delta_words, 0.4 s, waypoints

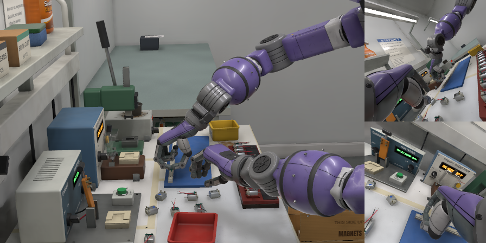R -43 537 1364, -6 99 -12, -99 -4 14, 0, tips 17 39 106, 19 51 108, 6 44 69, -10 41 61. L 43 487 1192, -45 73 51, 44 68 -59, 10, tips 15 -34 124, 21 -59 126, 4 -59 125, -12 -60 122. Base. Camera 570, -1 28 96, 100 3 0

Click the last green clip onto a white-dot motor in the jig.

R right 58 up 32 near 42 tipaway 0t500502499i500498499m500500501r500500500 L right 0 tipaway 0 open 1t500500500i500500500m500500500 B500500500
